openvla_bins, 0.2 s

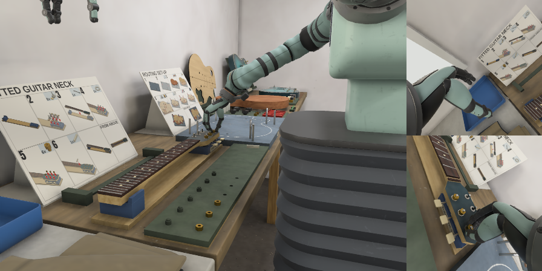R 37 -21 1225, 1 97 24, -99 4 -13, 6, tips 12 29 104, 20 48 105, 6 47 105. L -227 -209 599, 0 97 24, 94 8 -32, 70, tips 12 2 105, 18 -80 105, 3 -81 105. Base. Camera 329, 0 -97 -24

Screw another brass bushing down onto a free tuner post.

127 129 128 127 189 142 0 128 128 128 128 128 128 128 128 128 128 128 129 128 128 128 221 128 128 128 128 128 128 128 128 128 128 128 128
